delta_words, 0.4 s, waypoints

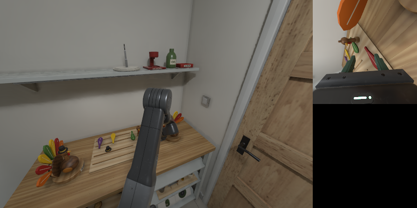R -36 611 674, -65 64 40, 60 77 -24, 58. Base. Camera 1569, 0 42 91, 100 0 0

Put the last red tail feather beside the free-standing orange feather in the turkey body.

R left 23 down 14 near 20 tipnear 4 ccw 19 tipright 22 B500500500
